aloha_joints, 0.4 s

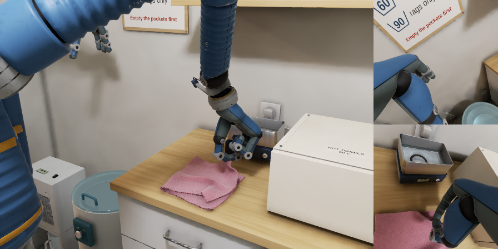R joints 130 39 11 106 81 36 -81, 634 -481 66, -21 15 -97, 76 -60 -26, 0, tips 30 62 176, 34 82 178, 11 72 101, -19 69 90. L joints 141 33 45 108 90 51 -109, 705 190 373, 0 0 -100, -100 0 0, 154, tips 26 17 196, 37 -167 198, 7 -168 200, -22 -169 194. Torso joints 379. Camera -318 -928 600, 79 50 -36, 53 -85 -1
[2.457, 0.573, 0.787, 1.892, 1.566, 0.891, -1.900, 1.00, 0.026, 0.017, 0.196, 0.037, -0.167, 0.198, 0.007, -0.168, 0.200, -0.022, -0.169, 0.194, 2.263, 0.685, 0.195, 1.845, 1.407, 0.632, -1.407, 0.00, 0.030, 0.062, 0.176, 0.034, 0.082, 0.178, 0.011, 0.072, 0.101, -0.019, 0.069, 0.090, 0.379]

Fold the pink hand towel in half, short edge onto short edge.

[2.457, 0.573, 0.787, 1.892, 1.567, 0.892, -1.901, 1.00, 0.026, 0.017, 0.196, 0.037, -0.167, 0.198, 0.007, -0.168, 0.200, -0.022, -0.169, 0.194, 2.173, 0.751, 0.240, 1.696, 1.566, 0.511, -1.932, 0.00, 0.031, 0.072, 0.172, 0.036, 0.073, 0.173, 0.011, 0.071, 0.102, -0.019, 0.069, 0.090, 0.379]
